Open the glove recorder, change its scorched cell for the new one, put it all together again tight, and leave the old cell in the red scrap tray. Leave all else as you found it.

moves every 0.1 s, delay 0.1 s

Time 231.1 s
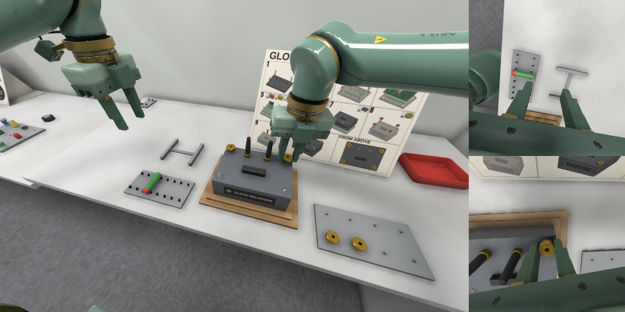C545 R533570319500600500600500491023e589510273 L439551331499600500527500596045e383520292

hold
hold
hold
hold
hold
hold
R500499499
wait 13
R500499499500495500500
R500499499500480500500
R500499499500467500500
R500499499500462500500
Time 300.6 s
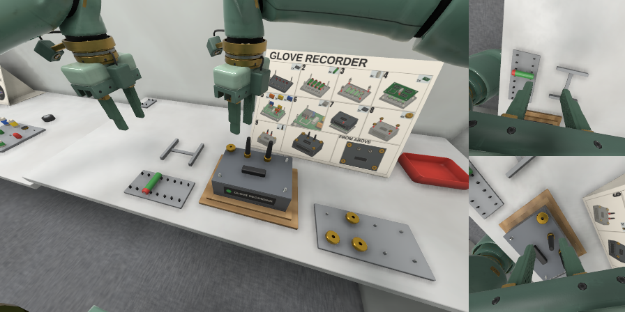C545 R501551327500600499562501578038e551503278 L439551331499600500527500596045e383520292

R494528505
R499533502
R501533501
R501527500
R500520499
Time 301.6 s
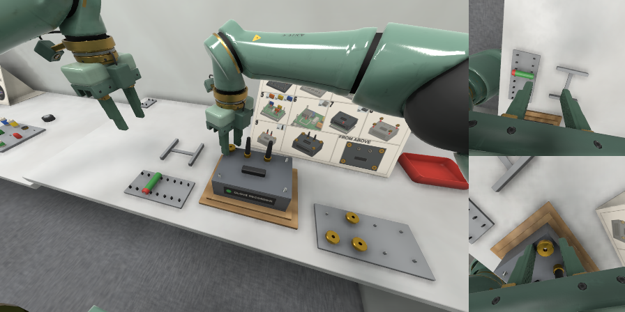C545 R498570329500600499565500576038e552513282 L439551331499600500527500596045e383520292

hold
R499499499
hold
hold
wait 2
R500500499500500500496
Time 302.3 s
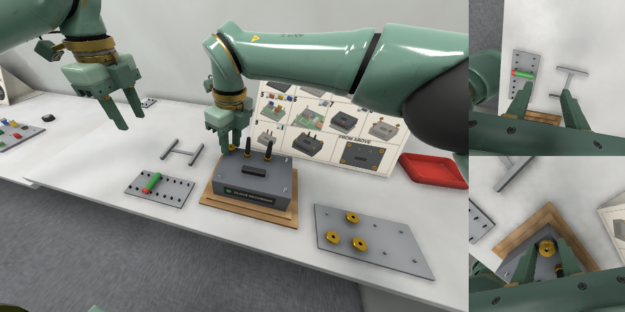C545 R497570329500600499566500576033e552513282 L439551331499600500527500596045e383520292

hold
R500499500500500500496
hold
R500499499500500500496
hold
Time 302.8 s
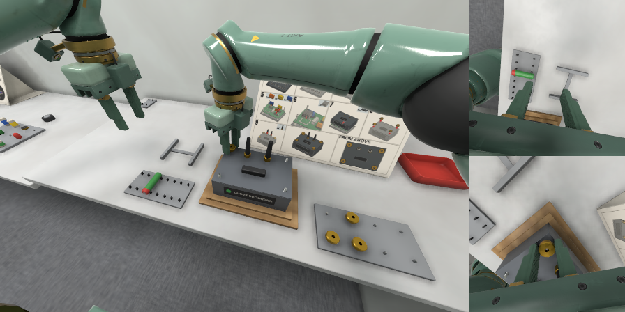C545 R497570329500600499565500576024e552513282 L439551331499600500527500596045e383520292

hold
hold
R500500499500500500496
hold
hold
hold
hold
R500499499
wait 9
R500499499500496500500
R500499499500490500500
R500499499500486500500
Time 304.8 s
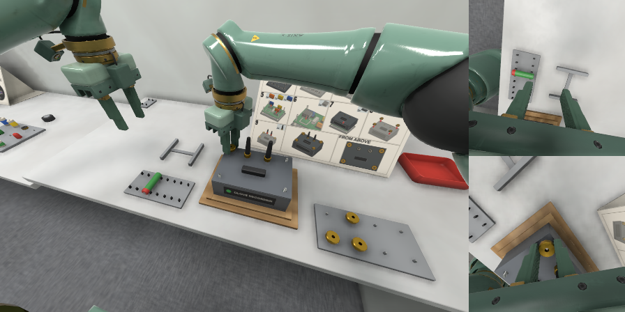C545 R497570329500600499560500580023e552513282 L439551331499600500527500596045e383520292

R500499499500485500500
R500499499500485500500
R500499499500485500500
R500499499500485500500
R500499499500485500500
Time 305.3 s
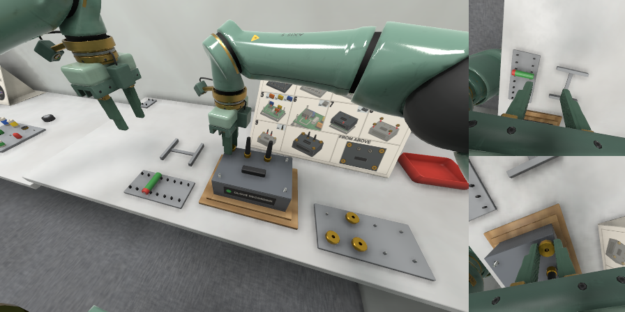C545 R497570329501600499537500593023e552513282 L439551331499600500527500596045e383520292

R500499499500485500500
R500499499500485500500
R500499500500485500500
R500499500500485500500
R500499500500485500500
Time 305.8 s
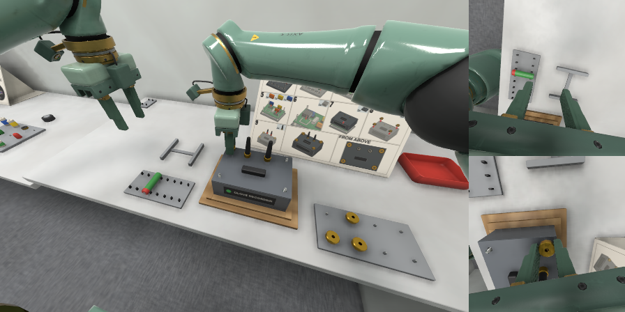C545 R497570329501600500509500600023e552513282 L439551331499600500527500596045e383520292

R500499499500485500500
R500499499500485500500
R500499499500485500500
R500499499500485500500
R500499499500485500500
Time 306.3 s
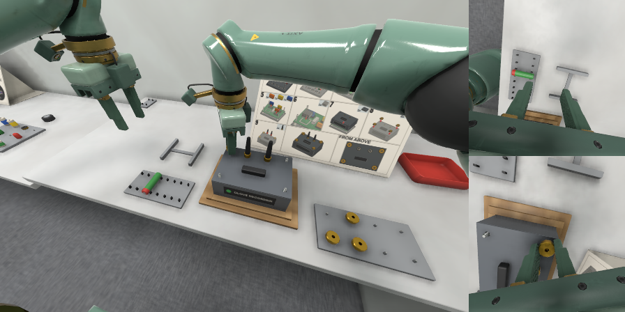C545 R497570329501600500480500598023e552512282 L439551331499600500527500596045e383520292

R500499499500489500500
R500499500500495500500
hold
hold
R500499499500498500500
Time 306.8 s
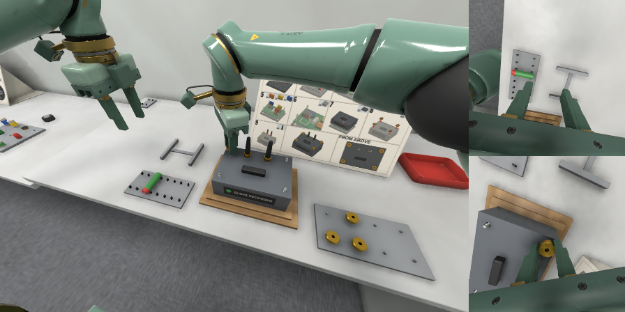C545 R497570329501600500467500594023e552512282 L439551331499600500527500596045e383520292

R500499499500487500500
R500499499500475500500
R500499499500471500500
R500499499500470500500
R500499499500470500500
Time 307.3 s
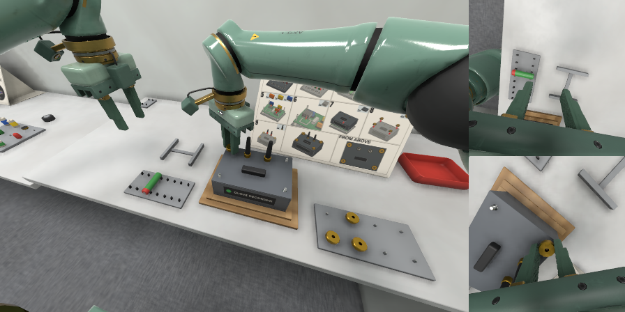C545 R497570329501600500435500576023e552512282 L439551331499600500527500596045e383520292

R500499499500470500500
R500499499500470500500
R500499499500470500500
R500499499500472500500
R500499499500483500500
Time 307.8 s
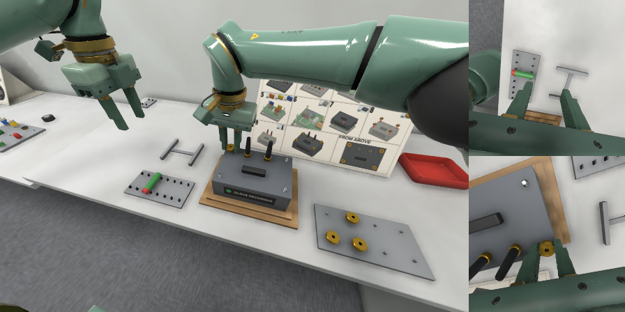C545 R497570329501600501404500528023e552512281 L439551331499600500527500596045e383520292

hold
hold
R500499499500500500500
hold
hold
R500498499
hold
R500499499
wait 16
R500499499500500500514
hold
hold
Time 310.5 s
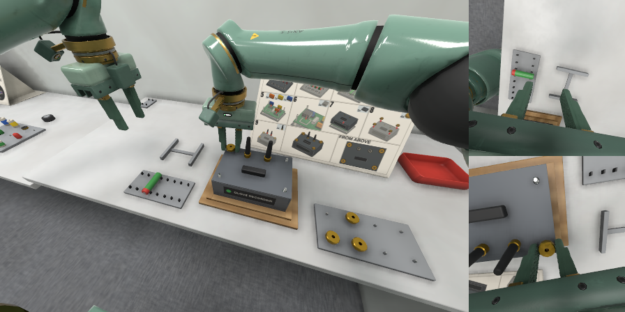C545 R497570329501600501402500519037e552512281 L439551331499600500527500596045e383520292

hold
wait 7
R500500500500504500500
R500500500500515500500
R500499499500526500500
R500499499500530500500
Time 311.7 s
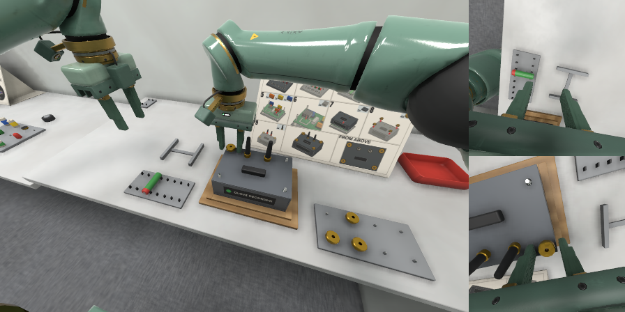C545 R497570330501600500406501534037e551512281 L439551331499600500527500596045e383520292

R500499499500530500500
R500499499500530500500
R500499500500530500500
R500500500501530500500
R500500499501530500500
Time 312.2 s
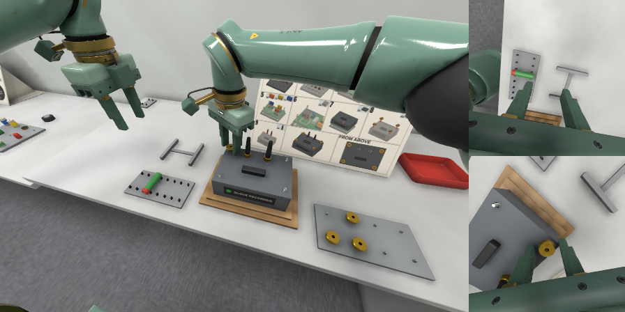C545 R497570329501600500445500584037e551512282 L439551331499600500527500596045e383520292

R501499499500530500500
R500499500500530500500
R500500500500530500500
R500500499500530500500
R500499499500530500500
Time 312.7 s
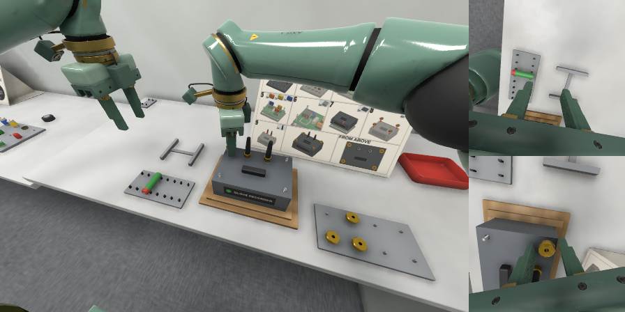C545 R497570329501600499494501600037e551512282 L439551331499600500527500596045e383520292

R500499499500530500500
R500499499500529500500
R500499499501529500500
R500499500501530500500
R500499500500530500500
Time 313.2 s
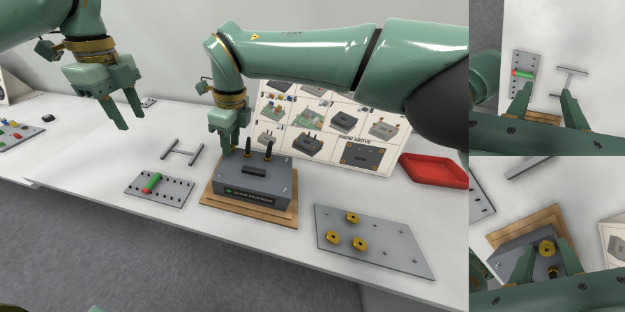C545 R497570329501600500550500587037e552512282 L439551331499600500527500596045e383520292

R500500499500530500500
R500500499500530500500
R500499499500530500500
R500499499500530500500
R500499499500530500500
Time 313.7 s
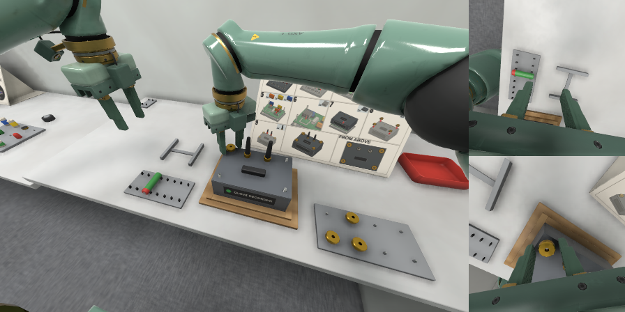C545 R497570329500600499589500545037e552513282 L439551331499600500527500596045e383520292

R500500499500530500500
R500500500500530500500
R500499500500530500500
R500499499500526500500
R500499499500515500500
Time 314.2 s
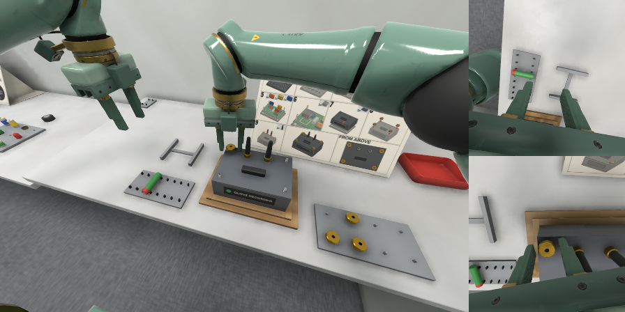C545 R497570329499600499599501489037e552513282 L439551331499600500527500596045e383520292

hold
hold
hold
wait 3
R500500499501500500496
hold
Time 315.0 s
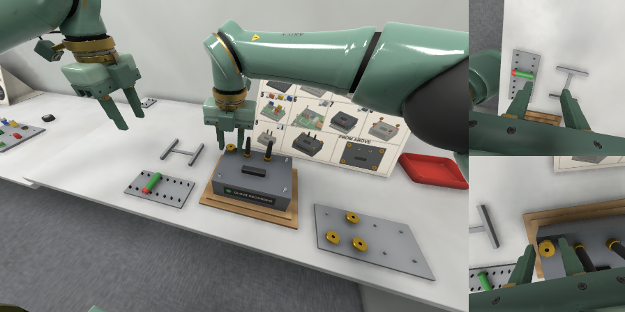C545 R497570329499600499598500481037e552513282 L439551331499600500527500596045e383520292

R500499499500500500496
hold
R500499499500500500496
hold
R500499499500500500496
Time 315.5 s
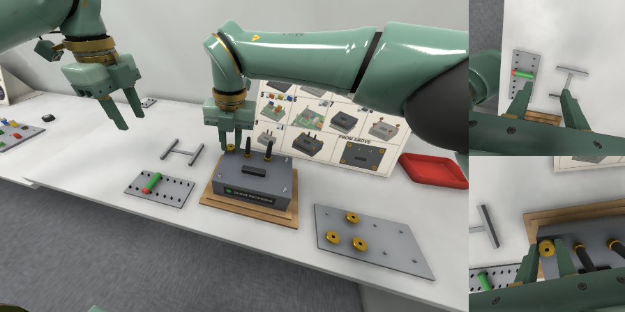C545 R497570329499600499598501481025e552513282 L439551331499600500527500596045e383520292

hold
R500500500500500500496
hold
hold
hold
hold
R500499499
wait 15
R500499499500495500500
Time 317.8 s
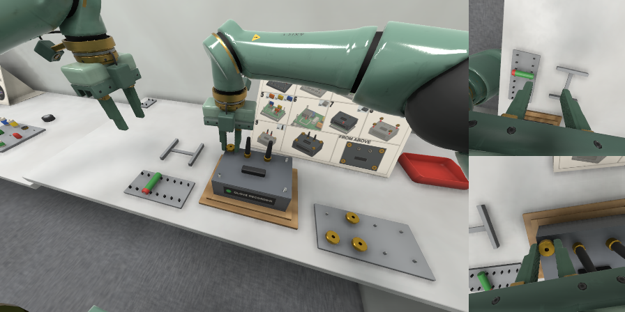C545 R497570329499600499598501481023e552513282 L439551331499600500527500596045e383520292

R500499499500480500500
R500499499500467500500
R500499499500462500500
R500499499500461500500
R500499499500461500500
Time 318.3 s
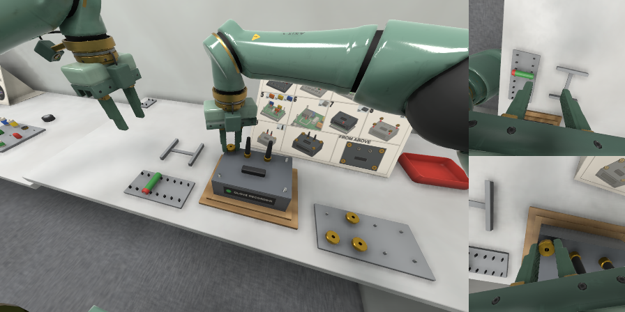C545 R497570329500600499597501524023e552513282 L439551331499600500527500596045e383520292

R501499499500461500500
R501499499500461500500
R500499500500461500500
R500499500500462500500
R500499500500462500500
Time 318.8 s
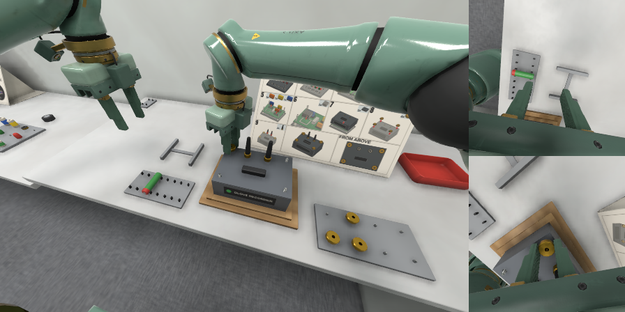C545 R498570329500600499548501588023e552512282 L439551331499600500527500596045e383520292

R500499500500461500500
R500499500500461500500
R500499499500461500500
R500499499500461500500
R500499499500461500500
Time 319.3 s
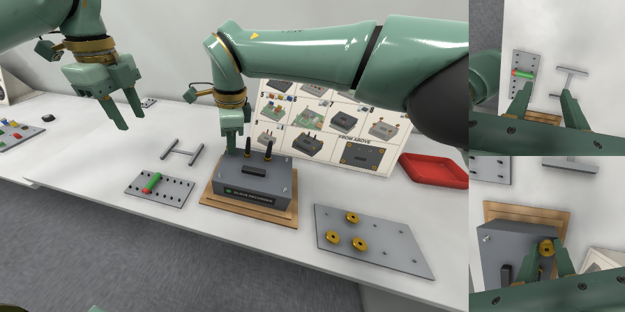C545 R497570329501600499483501599023e551512281 L439551331499600500527500596045e383520292

R500499499500461500500
R500499499500462500500
R500499499500462500500
R500499499500461500500
R500499499500461500500
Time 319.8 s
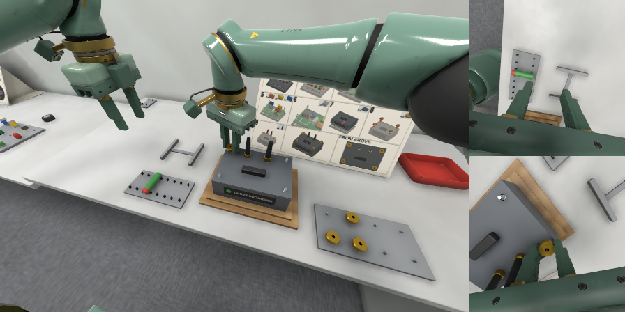C545 R497570330501600500421501561023e551511281 L439551331499600500527500596045e383520292

R500499499500466500500
R500499499500481500500
hold
hold
hold
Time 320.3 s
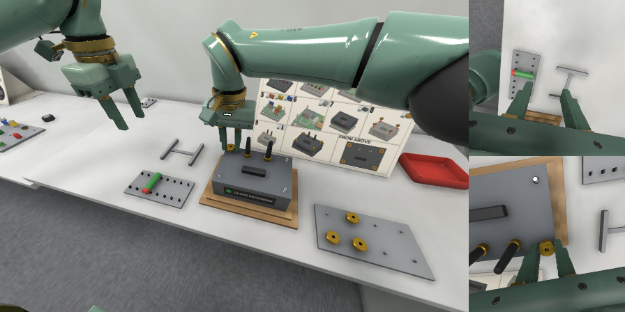C545 R497570330501600501402501519023e551511281 L439551331499600500527500596045e383520292

hold
hold
R500498499
hold
R500499499
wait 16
R500499499500500500514
hold
hold
hold
hold
hold
hold
hold
hold
hold
hold
R500500500500505500500
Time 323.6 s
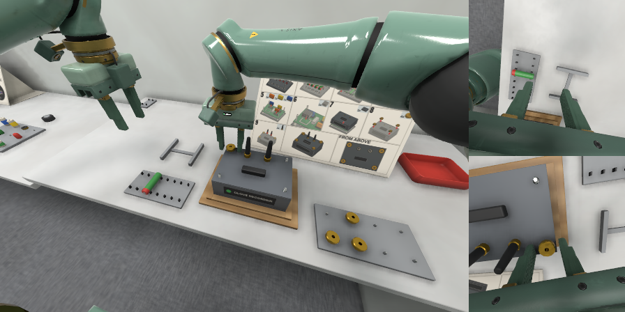C545 R497570330501600501402501519037e551511281 L439551331499600500527500596045e383520292

R500500500500517500500
R500499499500526500500
R500499499500529500500
R500499499500530500500
R500499499500530500500
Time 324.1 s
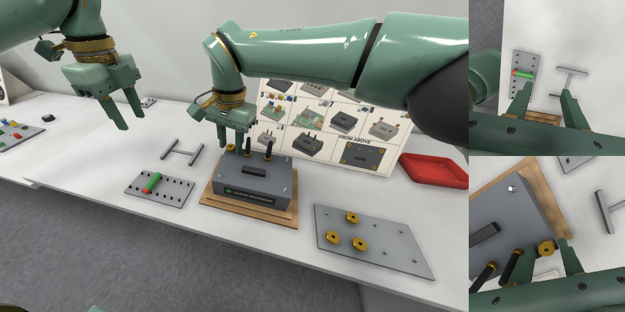C545 R497570330501600500420501561037e551511281 L439551331499600500527500596045e383520292

R500499499500530500500
R500499499501530500500
R500500499501530500500
R501500500500530500500
R500500500500530500500
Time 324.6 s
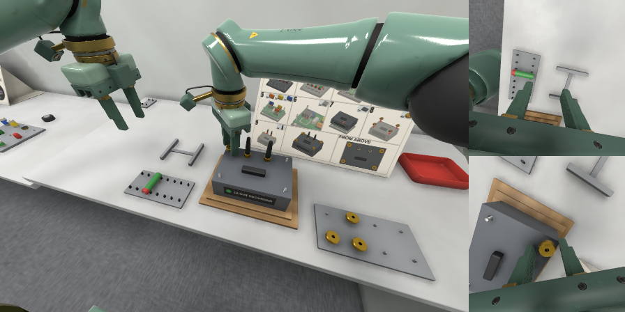C545 R497570329501600500467501594037e551511281 L439551331499600500527500596045e383520292

R500499499500530500500
R500499499500530500500
R500499499500530500500
R500499499500530500500
R500499499500530500500
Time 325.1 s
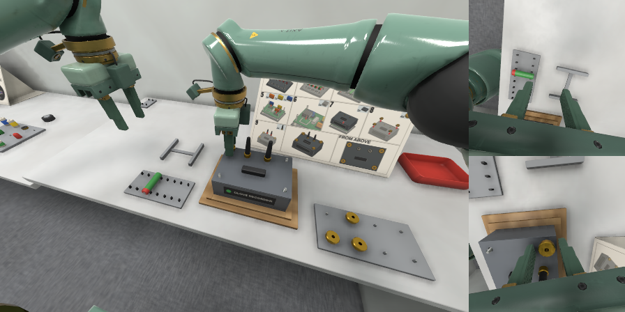C545 R497570329501600499524501597037e551511281 L439551331499600500527500596045e383520292

R500500499500530500500
R500500500500530500500
R500499500500530500500
R499499499501530500500
R500499499501530500500
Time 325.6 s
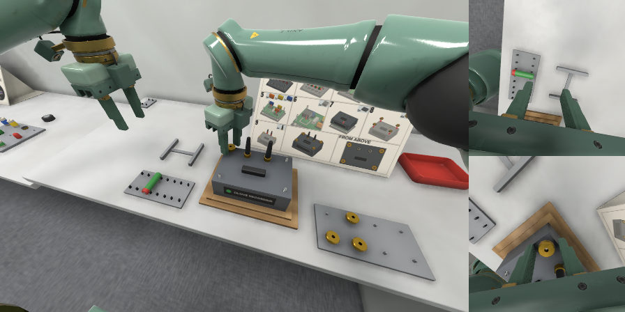C545 R497570329500600499570501572037e551512281 L439551331499600500527500596045e383520292

R500499499500530500500
R500500499500530500500
R499500499500530500500
R500499499500529500500
R500499499500529500500
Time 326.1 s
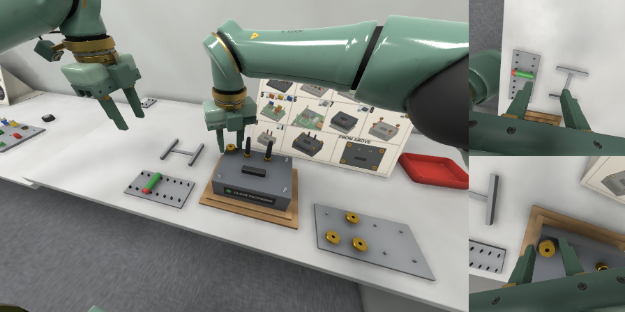C545 R497570329500600499598501521037e552512282 L439551331499600500527500596045e383520292

R500499499500530500500
R500500499500525500500
R501500500500513500500
R501499500500504500500
hold
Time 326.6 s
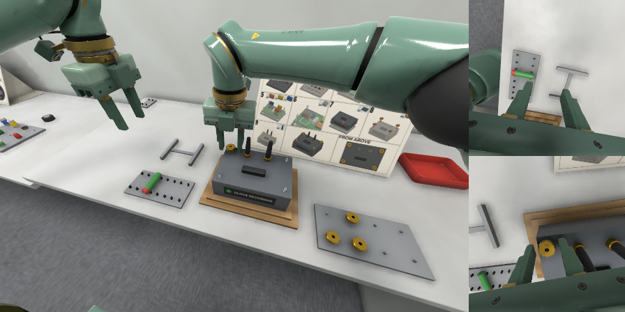C545 R497570329499600499598501481037e552512282 L439551331499600500527500596045e383520292

hold
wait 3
R500500499500500500496
hold
R500500499500500500496
hold
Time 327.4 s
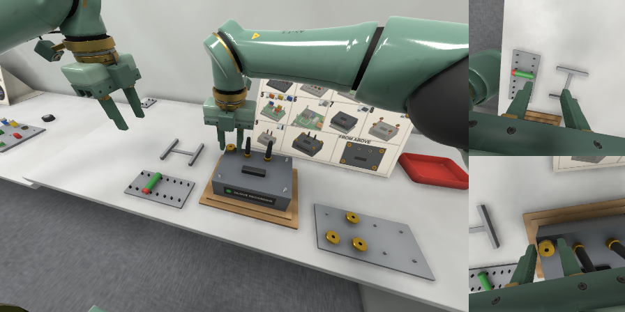C545 R497570329499600499598501481033e552512282 L439551331499600500527500596045e383520292

R500499500500500500496
hold
R500499499501500500496
hold
R500499499500500500496
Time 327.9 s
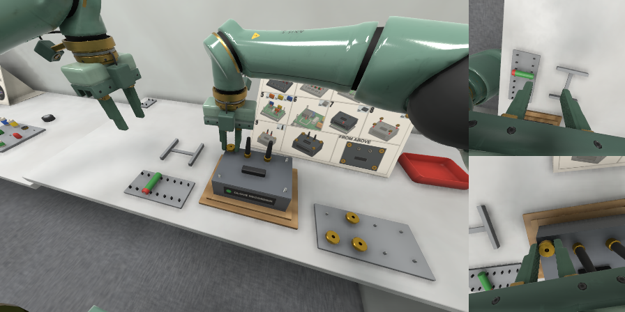C545 R497570329499600500598501481024e552512282 L439551331499600500527500596045e383520292

hold
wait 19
R500499499500494500500
R500499499500478500500
R500499499500466500500
R500499499500462500500
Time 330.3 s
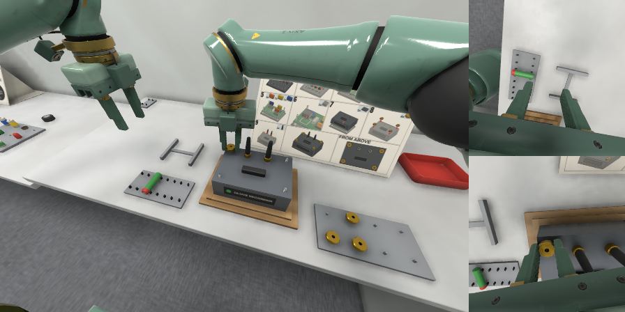C545 R497570329499600500600501503023e552512281 L439551331499600500527500596045e383520292

R500499499500461500500
R500499499500461500500
R500499499500461500500
R500499499500461500500
R500499499500462500500
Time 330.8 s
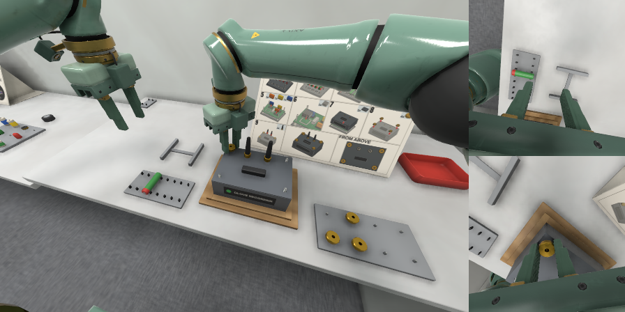C545 R497570329500600499571501570023e552511281 L439551331499600500527500596045e383520292

R500499499500462500500
R500499499500461500500
R500499499500461500500
R500499499500461500500
R500499499500461500500
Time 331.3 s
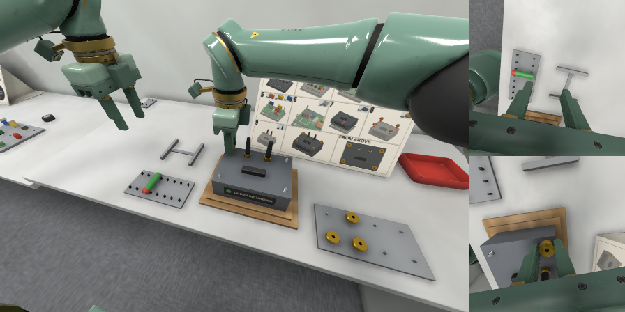C545 R497570329500600499504501600023e551511281 L439551331499600500527500596045e383520292

R500499499500461500500
R500499499500461500500
R500499499500462500500
R500499499500462500500
R500499499500461500500
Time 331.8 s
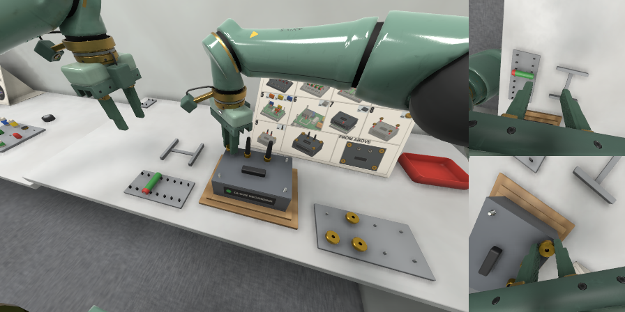C545 R497570329501600500435501576023e551511281 L439551331499600500527500596045e383520292

R500499499500461500500
R500499499501461500500
R500499499501467500500
R500499499500483500500
hold
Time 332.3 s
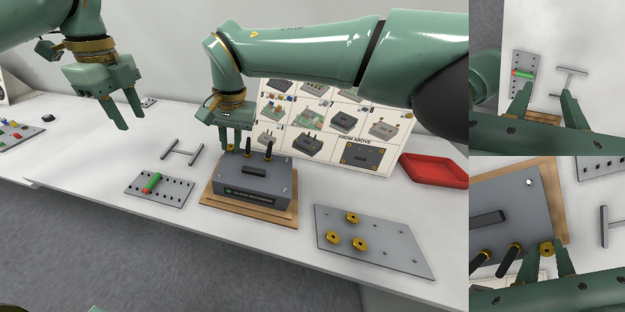C545 R497570329501600501402500520023e551510281 L439551331499600500527500596045e383520292

hold
R500499499500500500500
hold
hold
R500498499
hold
R500497499
R500499499
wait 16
R500499499500500500514
hold
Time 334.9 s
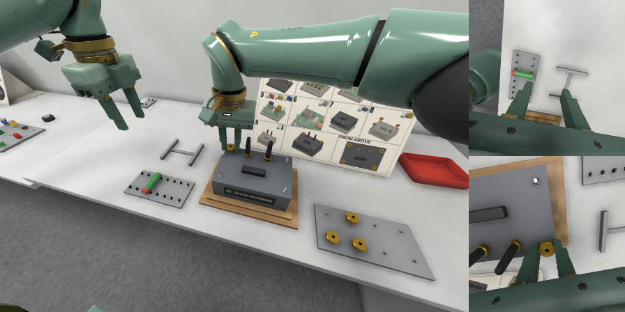C545 R497570329501600501402500519035e551510281 L439551331499600500527500596045e383520292

hold
hold
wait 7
R500500500500507500500
R500500500500519500500
R500499499500527500500
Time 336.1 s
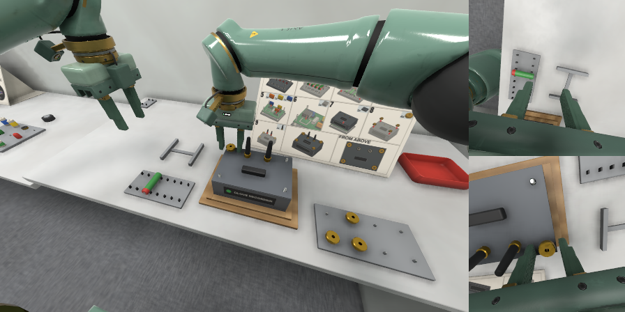C545 R497570329501600501404501527037e551510281 L439551331499600500527500596045e383520292

R500499499500530500500
R500499500500531500500
R500499500500530500500
R501499500501530500500
R501499499501530500500
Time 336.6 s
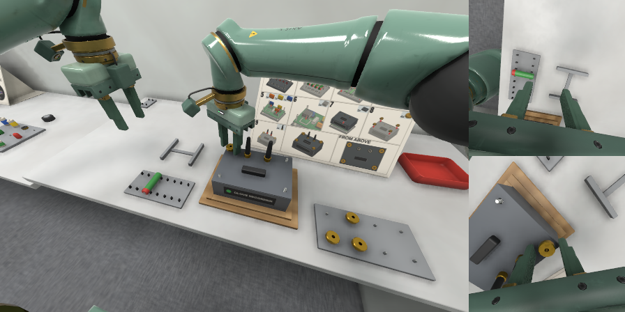C545 R497570329501600500439501579037e551510281 L439551331499600500527500596045e383520292

R500499499500530500500
R500500499500530500500
R500500499500530500500
R500499500500530500500
R500499500500530500500
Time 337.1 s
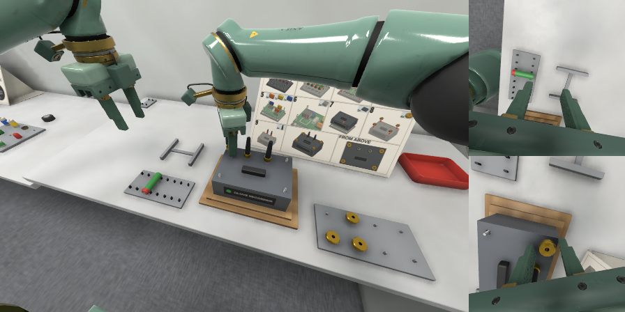C545 R498570329501600500487501599037e551511281 L439551331499600500527500596045e383520292

R500500499500530500500
R500499499500530500500
R500499499501530500500
R500499499501530500500
R501499500500529500500
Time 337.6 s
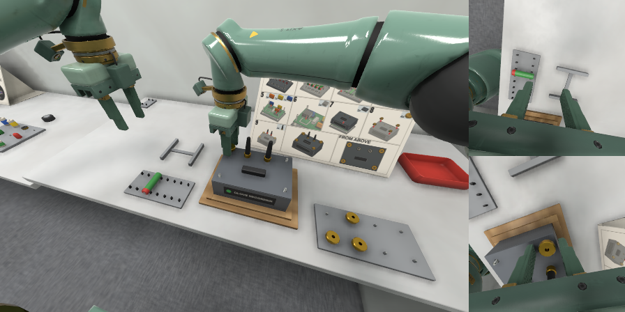C545 R497570329501600499549500587037e551511281 L439551331499600500527500596045e383520292

R500500500500529500500
R500500499500530500500
R500499499500530500500
R500499499500530500500
R499500499500530500500
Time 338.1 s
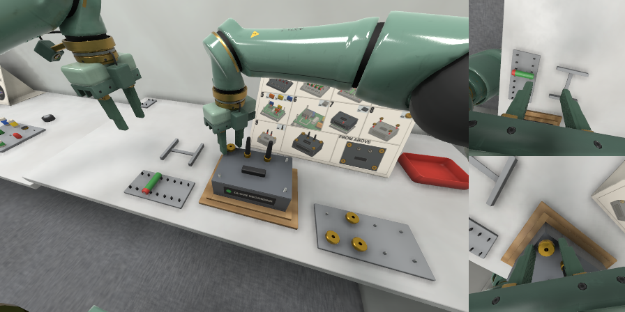C545 R497570329500600499588501547037e551511281 L439551331499600500527500596045e383520292

R500499499500530500500
R500499500500530500500
R500499500501530500500
R500500499500530500500
R500499499500523500500
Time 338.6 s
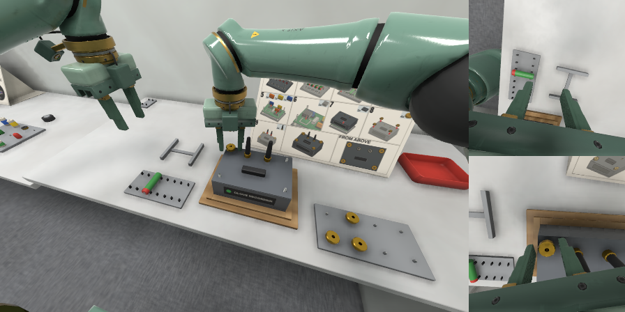C545 R497570329499600499600501496037e551511281 L439551331499600500527500596045e383520292

R500499500500511500500
hold
R500500499
hold
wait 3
R500499499500500500496
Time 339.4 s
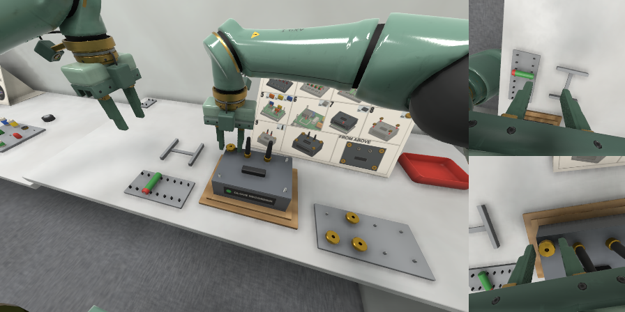C545 R497570329499600499598501481037e552511281 L439551331499600500527500596045e383520292

hold
R499499499500500500496
hold
R500500500500500500496
hold
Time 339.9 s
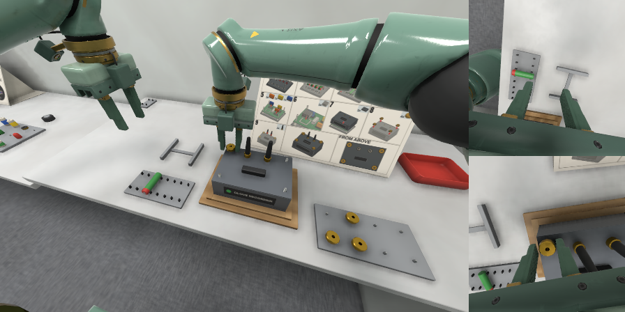C545 R497570329499600499598501481025e551511281 L439551331499600500527500596045e383520292

R500499499500500500496
R500499499
R500499499500500500496
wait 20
R500499499500491500500
R500499499501475500500
